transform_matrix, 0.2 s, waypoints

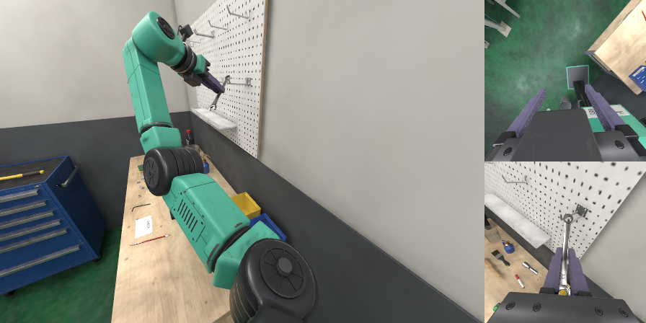R 319 -642 658, -24 -83 -50, -97 19 14, 13. L 387 197 608, 0 0 -100, 0 -100 0, 80. Camera 79 -89 702, 24 -85 -47, -96 -27 0
right matrix: 0.026 -0.971 -0.238 0.319 -0.517 0.191 -0.835 -0.642 0.856 0.145 -0.497 0.658; gripper: 0.013
left matrix: 1.000 0.000 -0.002 0.387 0.000 -1.000 0.001 0.197 -0.002 -0.001 -1.000 0.608; gripper: 0.080

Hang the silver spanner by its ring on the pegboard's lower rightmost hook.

right matrix: 0.039 -0.958 -0.284 0.318 -0.486 0.230 -0.843 -0.646 0.873 0.171 -0.457 0.648; gripper: 0.000
left matrix: 1.000 0.000 -0.001 0.386 0.000 -1.000 0.000 0.197 -0.001 0.000 -1.000 0.608
